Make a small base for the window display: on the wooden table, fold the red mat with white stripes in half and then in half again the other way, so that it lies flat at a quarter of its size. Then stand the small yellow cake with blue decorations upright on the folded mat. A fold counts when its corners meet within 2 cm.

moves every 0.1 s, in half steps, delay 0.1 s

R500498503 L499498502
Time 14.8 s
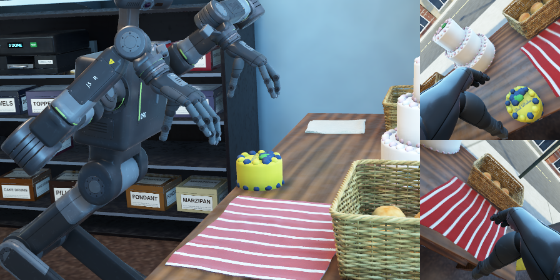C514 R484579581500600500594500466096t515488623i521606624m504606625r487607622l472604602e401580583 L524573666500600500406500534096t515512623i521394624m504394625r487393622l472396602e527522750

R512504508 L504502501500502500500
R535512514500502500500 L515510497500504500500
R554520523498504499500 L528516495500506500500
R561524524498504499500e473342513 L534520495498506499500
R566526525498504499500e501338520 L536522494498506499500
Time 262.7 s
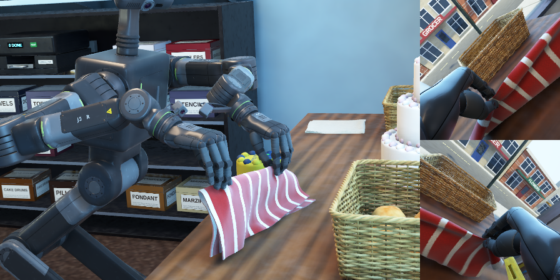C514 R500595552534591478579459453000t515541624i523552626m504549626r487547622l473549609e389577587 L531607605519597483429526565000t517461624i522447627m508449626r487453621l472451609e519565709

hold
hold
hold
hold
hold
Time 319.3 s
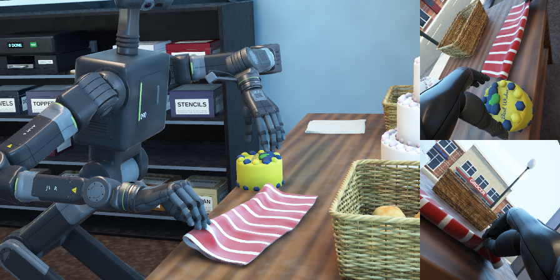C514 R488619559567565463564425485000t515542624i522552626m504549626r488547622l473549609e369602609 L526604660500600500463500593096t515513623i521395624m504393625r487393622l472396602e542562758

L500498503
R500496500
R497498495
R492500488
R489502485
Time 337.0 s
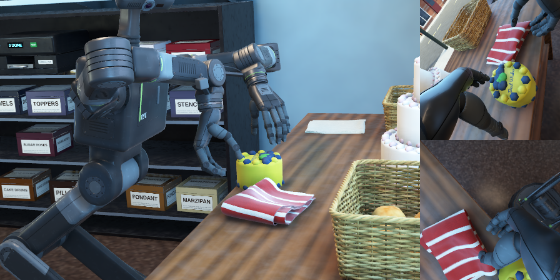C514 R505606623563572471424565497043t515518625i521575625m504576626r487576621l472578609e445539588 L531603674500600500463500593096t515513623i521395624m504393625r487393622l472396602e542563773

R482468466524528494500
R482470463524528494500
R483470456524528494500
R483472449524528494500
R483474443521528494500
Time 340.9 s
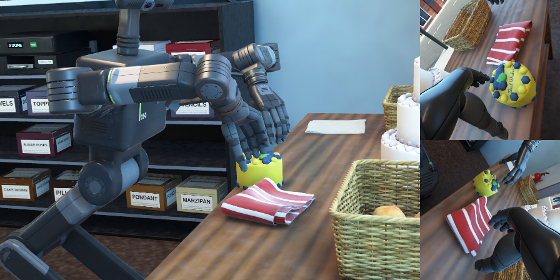C514 R515595584525597496526497596076t515501625i521592625m504592626r487593622l473590609e425551582 L531603674500600500463500593096t515513623i521395624m504393625r487393622l472396602e542563773

R546516524523530510500e536484507
R547516522523530510500e539490507
R549520523522528508500e540492508
R554534526519522511500e560494513
R562544527515516516500e581492522
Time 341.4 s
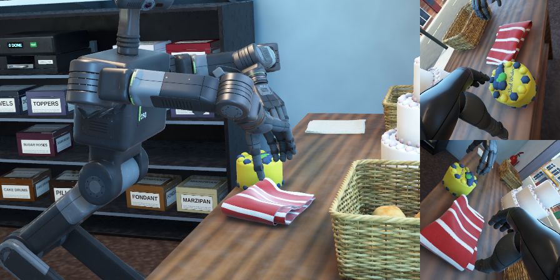C514 R528601590517598511552482584076t515501625i521592625m504592626r487593622l473590609e436549583 L531603674500600500463500593096t515513623i521395624m504393625r487393622l472396602e542563773

R557556526506502518500e594502528
R547560525497488516500e594520531
R533552520492482512500
R522536514493486508500
R509518508496492505500 L496498502
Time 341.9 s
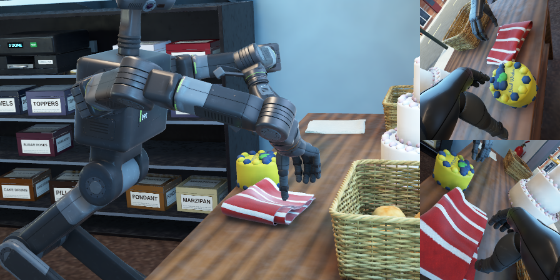C514 R540615596502599513550488585076t515501625i521592625m504592626r487593622l473590609e458551590 L531603674500600500463500593096t515513623i521395624m504393625r487393622l472396602e542563773

hold
hold
hold
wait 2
R496506502498498499500
R494516500
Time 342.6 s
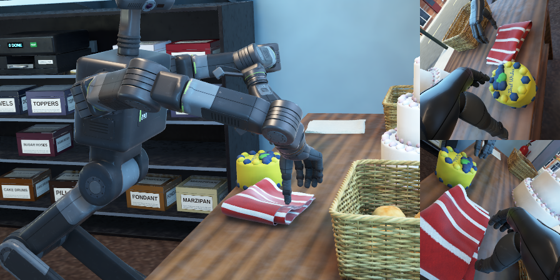C514 R541617596500599512549489587076t515501625i521592625m504592626r487593622l473590609e462552592 L531603674500600500463500593096t515513623i521395624m504393625r487393622l472396602e542563773

R494520500500496500500
R496518502
R497518503
R496516502500498500500e510504506
R496514502e512502508
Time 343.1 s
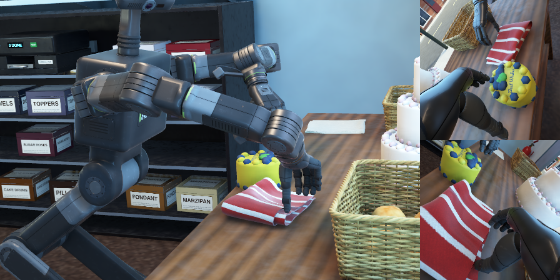C514 R540622596500599512547489588076t515501625i521592625m504592626r487593622l473590609e463555592 L531603674500600500463500593096t515513623i521395624m504393625r487393622l472396602e542563773

R497512503e510502506
R497512503e510500506
R497510503
hold
hold
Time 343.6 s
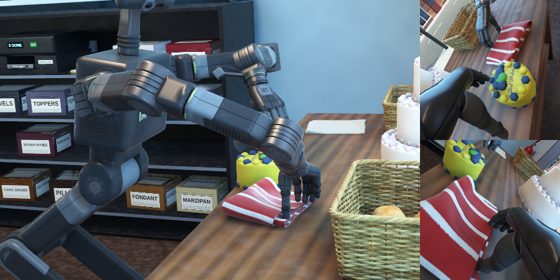C514 R540626596500599512546489588076t515501625i521592625m504592626r487593622l473590609e465555593 L531603674500600500463500593096t515513623i521395624m504393625r487393622l472396602e542563773

hold
Rt500501500
R500498503t500497500i500503500m500503500r500504500l499507498
R500500506497498500500t500494500i500506500m500506500r500506500
R501500508496498502500t500493500l499507497
R501500508496498502500t500494499
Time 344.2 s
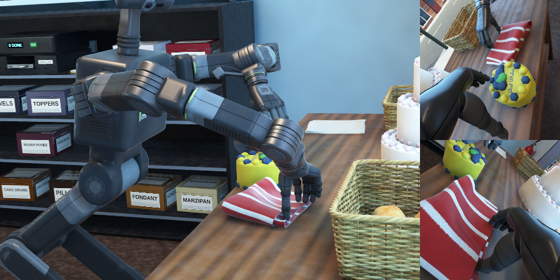C514 R540626596500599512546490588082t515499625i521596625m504595626r487596622l472595607e465555593 L531603674500600500463500593096t515513623i521395624m504393625r487393622l472396602e542563773

R501498508t500495499
hold
R499498504500498500500
Rt500499500
hold
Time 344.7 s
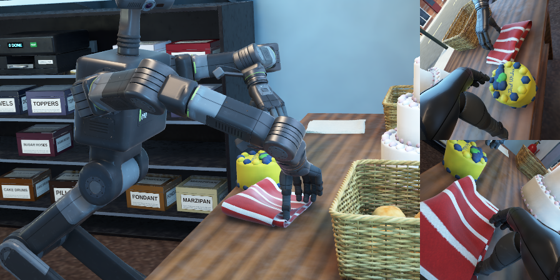C514 R540627598499600510545492589090t515493624i521598625m504598626r487598622l472599605e466554594 L531603674500600500463500593096t515513623i521395624m504393625r487393622l472396602e542563773

Rt500501500
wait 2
R499498504497500500500t500501500
R499500504496500502500
R499500504495500503500t500502500
hold
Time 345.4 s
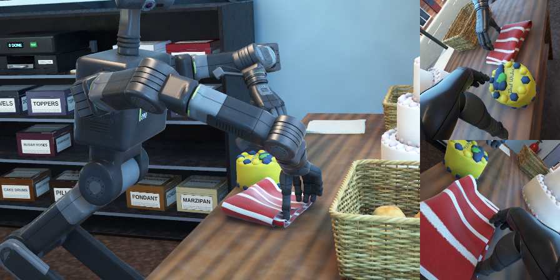C514 R540627598498600508544494589090t515494624i521598625m504598626r487598622l472599605e466553594 L531603674500600500463500593096t515513623i521395624m504393625r487393622l472396602e542563773

R499500504497500500500t500502500
hold
hold
Rt500501501
Rt500500501i500502500m500502500r500502500l501501499
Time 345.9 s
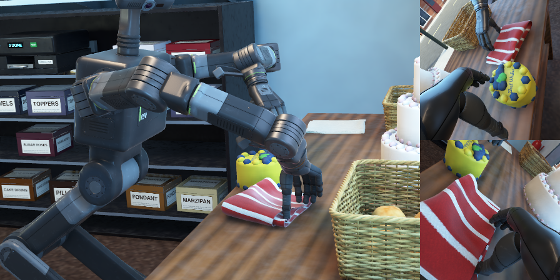C514 R540627598497600506544496590088t515495624i521598625m504598625r487598622l472599605e466552594 L531603674500600500463500593096t515513623i521395624m504393625r487393622l472396602e542563773

R499500504499500502500t500494499i500506499m500508499r500507500l500504498
R502500507t500493498i501508498m500509499
R502500510499498502500t500493498m500509499
R501500508497498500500i500504499m500506500
R499498507t500497499i500501500
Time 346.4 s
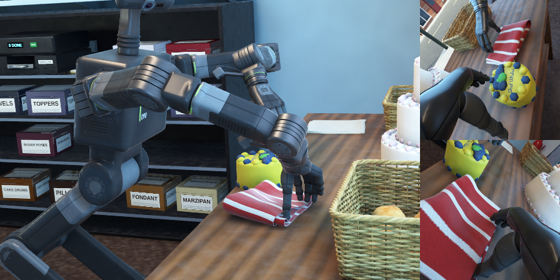C514 R541627599497600506544496590096t515489623i521607623m504606625r487605622l472603603e467552595 L531603674500600500463500593096t515513623i521395624m504393625r487393622l472396602e542563773

R499498507499500502500t501498499i500499500
Ri500497501
Rt501500500i500497501m500501500
Rt501502500
Rt501504501i500497501m500501500
Rt500503501m500500501
Rt499500501i499496501m500499500
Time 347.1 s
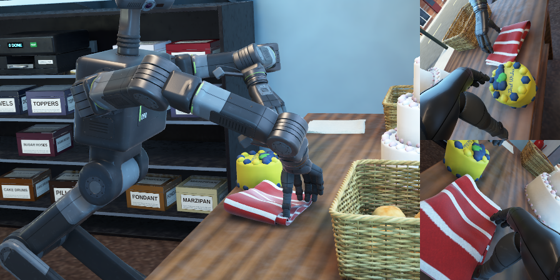C514 R541627599496600505544497590096t516489622i521605624m504607625r487605622l472603603e467552595 L531603674500600500463500593096t515513623i521395624m504393625r487393622l472396602e542563773

Ri499496501
Ri499495501
Ri500495501
R499498502496498502500i500495501m500499500
R499496502492498503500i500495501
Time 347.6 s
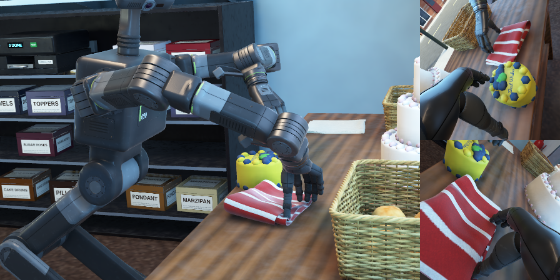C514 R541627600496600505544497590096t515489623i521601625m504606625r487605622l472603603e467552595 L531603674500600500463500593096t515513623i521395624m504393625r487393622l472396602e542563773

R500494503488500505500i500495501
R499492504486500507500i500495502m500499501
R499490504483500507500i499495501
R500490503483500507500i499494501
R500490503486500507500
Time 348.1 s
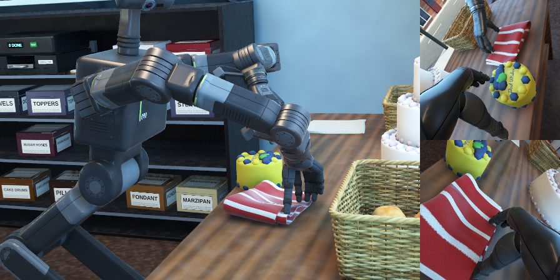C514 R541625600492600496543507590096t515489623i521597627m504605625r487605622l472603603e469548598 L531603674500600500463500593096t515513623i521395624m504393625r487393622l472396602e542563773

R500490503490500505500i500498500e508496507
R499490502
R497484500m500499500
R497476500504500498500i501507499
R499470502510500495500i501511498
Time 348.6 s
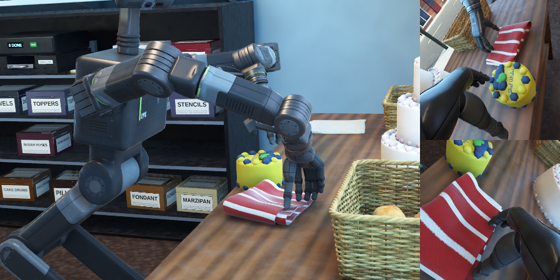C514 R541623600489599489543515589095t515489623i520592627m504605626r487605622l472603603e469545599 L531603674500600500463500593096t515513623i521395624m504393625r487393622l472396602e542562773

R497470500511500494500i501510498
R497472500510500495500i500505499m500501500
R497480500507500495500
hold
hold
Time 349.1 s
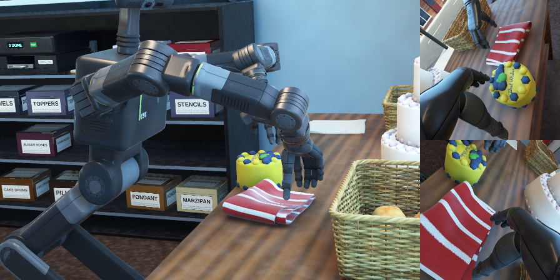C514 R541617599493600497543506590096t515489623i521605625m504605626r487605622l472603603e466544597 L531603674500600500463500593096t515513623i521395624m504393625r487393622l472396602e542562773

hold
Li500498499
Lt500506498i500491496m500496498r500498499l500499499
Lt500515492i500486492m500488492r500491495l500495497
Lt501520487i500479487m500481487r500483489l499491493
Lt500517487i500481486m500482487r500482487l498483485
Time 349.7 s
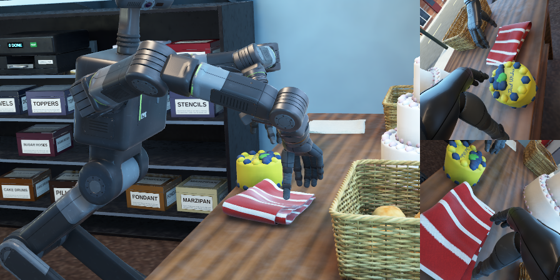C514 R541617599493600498543505590096t515489623i521604625m504605626r487605622l472603603e466545597 L531603674500600500463500593096t515523618i521387621m504385620r487387618l472394601e542562773

Lt499509491m500488490r501489491l498483484
Lt499504496i500492491m500495495r500492493
Lt497501498i500497496
Lt500501499l499498497
R494486495 L497498495500496500500t501496504i500507505m500505504r500505504l501503504
